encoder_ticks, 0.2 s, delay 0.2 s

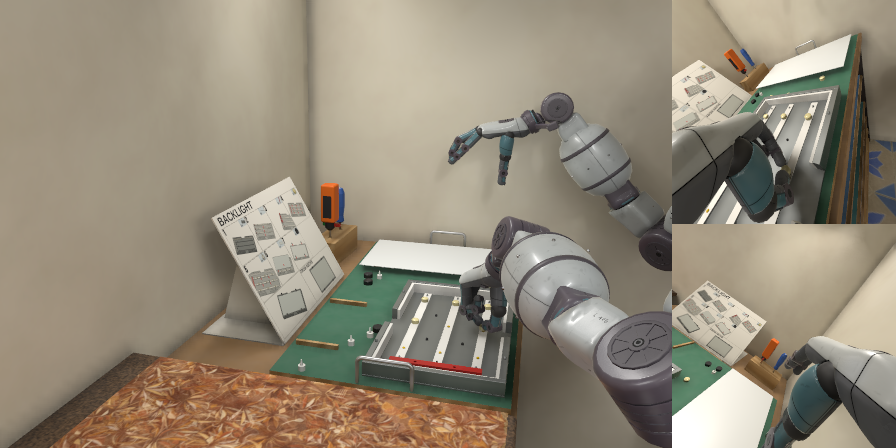R joints 17 31 29 124 46 -82 -6, 585 -482 275, 38 3 -93, 92 8 38, 119, tips 21 -14 152, 30 130 154, 6 130 155. L joints 54 41 -71 121 36 -62 31, 521 -5 32, 0 0 -100, -71 70 0, 0, tips 24 -43 133, 27 -72 136, 9 -56 78. Torso joints 554. Base. Camera 444 1195 599, 30 -91 -28, -95 -31 -1
2246,2401,2376,3462,2571,1115,1976,119,21,-14,152,30,130,154,6,130,155,2661,2517,1242,3420,2458,1337,2403,0,24,-43,133,27,-72,136,9,-56,78,554,0,0,2048

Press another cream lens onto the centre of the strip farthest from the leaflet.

2247,2401,2375,3462,2570,1116,1976,119,21,-13,152,30,130,154,6,130,155,2651,2515,1239,3410,2448,1350,2399,0,24,-49,130,28,-66,133,9,-56,78,554,0,0,2048
